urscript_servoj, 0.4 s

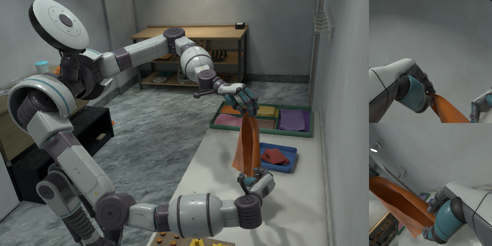R joints 60 24 -23 58 110 -77 2, 812 -126 243, -46 86 -24, 88 47 -1, 37, tips 21 29 153, 30 87 154, 6 87 155. L joints 118 43 -109 110 -1 -29 102, 804 -12 448, 58 -41 -70, -58 40 -71, 0, tips 20 -52 151, 29 -69 154, 6 -68 153. Torso joints 530. Base. Camera 832 -1210 1024, -21 87 -45, 98 20 -7
servoj([1.0544, 0.4249, -0.4069, 1.0204, 1.9225, -1.3404, 0.0308]) # right
rq_move(175) # right
set_thumb([0.021, 0.029, 0.153]) # right
set_index([0.030, 0.087, 0.154]) # right
set_middle([0.006, 0.087, 0.155]) # right
servoj([2.0621, 0.7582, -1.8997, 1.9121, -0.0173, -0.5023, 1.7781]) # left
rq_move(255) # left
set_thumb([0.020, -0.052, 0.151]) # left
set_index([0.029, -0.069, 0.154]) # left
set_middle([0.006, -0.068, 0.153]) # left
set_torso([0.530])
set_base([0.000, 0.000, 0.0000])

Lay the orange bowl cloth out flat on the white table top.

servoj([1.0083, 0.4257, -0.4066, 1.0974, 1.9116, -1.3051, 0.0584]) # right
rq_move(176) # right
set_middle([0.006, 0.086, 0.155]) # right
set_thumb([0.022, -0.058, 0.149]) # left
set_index([0.030, -0.064, 0.152]) # left
